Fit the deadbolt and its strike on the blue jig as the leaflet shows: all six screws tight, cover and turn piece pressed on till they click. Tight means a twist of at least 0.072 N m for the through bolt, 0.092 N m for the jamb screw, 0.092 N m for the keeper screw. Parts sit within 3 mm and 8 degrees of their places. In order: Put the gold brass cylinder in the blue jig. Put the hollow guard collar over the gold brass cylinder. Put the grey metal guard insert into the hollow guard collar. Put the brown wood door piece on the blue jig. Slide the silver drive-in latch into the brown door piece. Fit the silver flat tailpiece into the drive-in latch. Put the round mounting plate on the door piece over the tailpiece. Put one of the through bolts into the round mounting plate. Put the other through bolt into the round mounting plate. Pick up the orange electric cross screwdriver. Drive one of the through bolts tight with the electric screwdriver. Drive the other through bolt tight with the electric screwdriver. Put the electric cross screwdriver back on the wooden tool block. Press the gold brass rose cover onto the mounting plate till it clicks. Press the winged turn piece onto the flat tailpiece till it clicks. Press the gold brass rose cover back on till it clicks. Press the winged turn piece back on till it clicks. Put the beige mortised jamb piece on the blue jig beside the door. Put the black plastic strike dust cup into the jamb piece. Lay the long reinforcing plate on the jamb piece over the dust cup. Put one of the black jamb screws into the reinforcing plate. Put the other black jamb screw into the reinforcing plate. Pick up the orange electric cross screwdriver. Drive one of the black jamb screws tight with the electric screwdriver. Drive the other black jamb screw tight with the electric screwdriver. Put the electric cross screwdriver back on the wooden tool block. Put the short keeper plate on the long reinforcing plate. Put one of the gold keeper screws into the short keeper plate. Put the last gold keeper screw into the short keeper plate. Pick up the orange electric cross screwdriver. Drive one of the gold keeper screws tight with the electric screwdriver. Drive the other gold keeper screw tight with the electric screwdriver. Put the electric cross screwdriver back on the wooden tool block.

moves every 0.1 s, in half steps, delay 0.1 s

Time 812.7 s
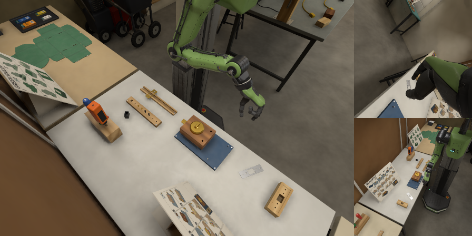C558 R579660354490593464594497465020t515523625i515571626m507544574r490541566e505630423

hold
hold
hold
hold
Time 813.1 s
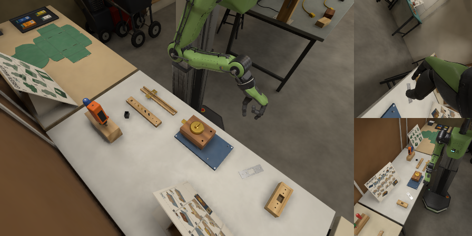C558 R579660354490593464594497466020t515523625i515571626m507544574r490541566e505630422

hold
Rt500499500i500502500m500500501
Rt500493501i501509501m499501507
Rt500481501i502520501m498511532
Rt500472499i504527499m497537546
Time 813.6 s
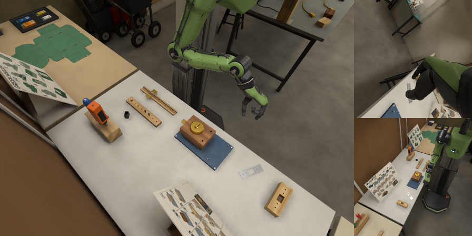C558 R579660354490593464594497466033t515515626i516581627m506545586r490541566e505630422

Rt500473497i507523497m499557539
Ri506515497m502543519
Ri504507499m502525503
Rm502512500
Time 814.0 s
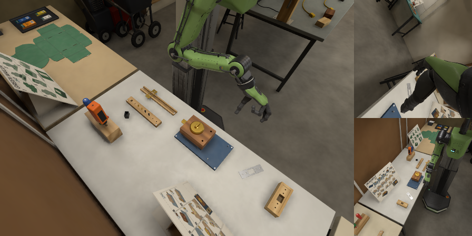C558 R579660354490593464594497466096t515489623i523606624m506599626r490541566e505630422

hold
hold
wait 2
R500502500
R500510500e500512500
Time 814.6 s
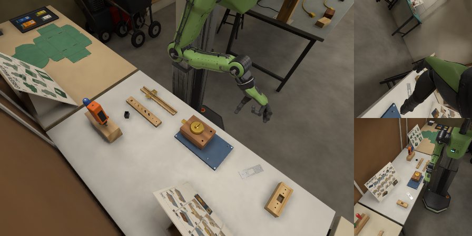C558 R579660354490593464594497466096t515488623i523606624m507606626r490541566e505630422

R500528500e500528500
R500544500e501540502
R500552500e501542502
R500550500e501542502
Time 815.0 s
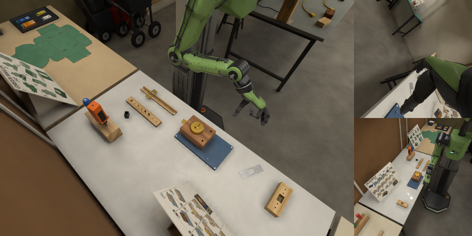C558 R579667354490593464594497466096t515488623i523606624m507607626r490541566e505635422

R500544500e501542502
R501538502e500542500
R501526502e501542497
hold
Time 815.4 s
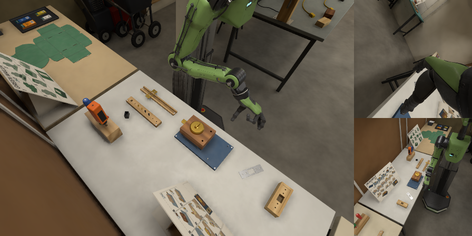C558 R579677355490593464594497466096t515488623i523606624m507607626r490541566e505646422

hold
hold
hold
hold
hold
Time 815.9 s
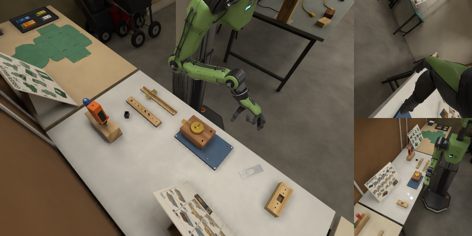C558 R579677354490593464594497466096t515488623i523606624m507607626r490541566e505646422

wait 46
R503500491498500501500t500508501i500494501m500496499
R507500481t500510501i500485501m500488499
R513500467496502499500t500509501i500486501m500488500
R519502454496502499500t500508501i500495500m500489501
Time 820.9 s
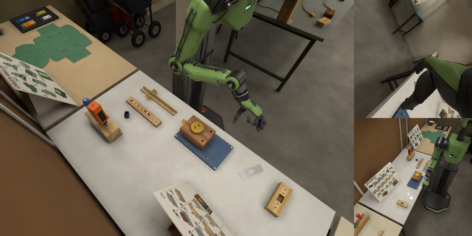C558 R581677351490592463594496466082t515497624i523592625m507596625r490541566e506647418

R525502440494502500500i500498500
R528502428494504502500t500506501i500498500m500499500
R529502419494508502500t500515500i500492500m500495499r500500498
R531502413496510501500t500502500i500499500m500498499r500499500
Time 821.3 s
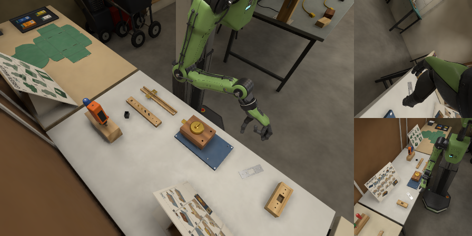C558 R586677337488591459593495463068t515506625i523588626m507590625r490541565e512650406

R532504410498510501500t500510499i500495500m500493499r500500498
R534504409498512501500t500493500i500504500m500502501r500500501
R534504408499512498500m500503501
R532506408502514499500t500492500
